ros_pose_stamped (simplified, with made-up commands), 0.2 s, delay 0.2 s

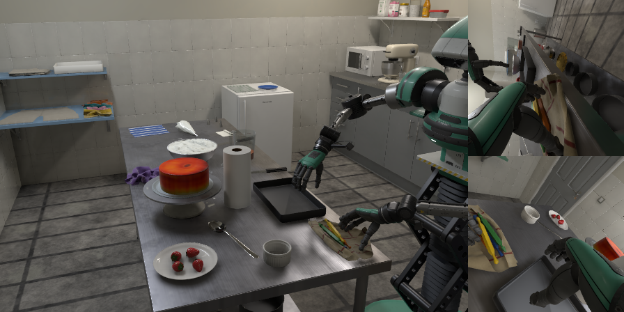R 503 -189 961, 16 7 -98, 89 41 17, 80, tips 14 -1 125, 21 94 125, 4 94 126, -13 94 122, -28 96 107. L 453 32 857, 60 -13 -79, 15 99 -5, 96, tips 15 12 123, 21 -106 124, 4 -106 125, -13 -107 122, -28 -104 102. Base. Camera 1228 1047 1594, -31 -89 -34, -94 33 -1
right_pose: {position: {x: 0.5031, y: -0.1886, z: 0.9612}, orientation: {x: 0.538, y: 0.839, z: 0.073, w: 0.046}}
right_gripper: {position: 0.0799}
right_thumb: {thumb_x: 0.0144, thumb_y: -0.0010, thumb_z: 0.1246}
right_index: {index_x: 0.0213, index_y: 0.0938, index_z: 0.1252}
right_middle: {middle_x: 0.0038, middle_y: 0.0939, middle_z: 0.1255}
right_ring: {ring_x: -0.0127, ring_y: 0.0943, ring_z: 0.1218}
right_little: {little_x: -0.0277, little_y: 0.0955, little_z: 0.1067}
left_pose: {position: {x: 0.4533, y: 0.0321, z: 0.8574}, orientation: {x: 0.062, y: 0.943, z: -0.047, w: 0.323}}
left_gripper: {position: 0.0960}
left_thumb: {thumb_x: 0.0151, thumb_y: 0.0121, thumb_z: 0.1228}
left_index: {index_x: 0.0211, index_y: -0.1059, index_z: 0.1240}
left_middle: {middle_x: 0.0035, middle_y: -0.1063, middle_z: 0.1254}
left_ring: {ring_x: -0.0126, ring_y: -0.1072, ring_z: 0.1219}
left_little: {little_x: -0.0282, little_y: -0.1045, little_z: 0.1022}
base: {forward: 0.0000, left: 0.0000, turn_left: 0.000}

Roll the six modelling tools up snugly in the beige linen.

right_pose: {position: {x: 0.5032, y: -0.1886, z: 0.9611}, orientation: {x: 0.538, y: 0.839, z: 0.073, w: 0.046}}
right_thumb: {thumb_x: 0.0145, thumb_y: -0.0010, thumb_z: 0.1247}
right_index: {index_x: 0.0213, index_y: 0.0940, index_z: 0.1252}
right_middle: {middle_x: 0.0039, middle_y: 0.0941, middle_z: 0.1256}
right_ring: {ring_x: -0.0126, ring_y: 0.0945, ring_z: 0.1218}
right_little: {little_x: -0.0276, little_y: 0.0958, little_z: 0.1072}
left_pose: {position: {x: 0.4408, y: 0.0315, z: 0.8579}, orientation: {x: 0.058, y: 0.944, z: -0.039, w: 0.323}}
left_thumb: {thumb_x: 0.0150, thumb_y: 0.0121, thumb_z: 0.1236}
left_index: {index_x: 0.0210, index_y: -0.1054, index_z: 0.1242}
left_middle: {middle_x: 0.0036, middle_y: -0.1065, middle_z: 0.1254}
left_ring: {ring_x: -0.0125, ring_y: -0.1072, ring_z: 0.1220}
left_little: {little_x: -0.0281, little_y: -0.1045, little_z: 0.1022}
base: {forward: 0.0001, left: 0.0000, turn_left: 0.000}
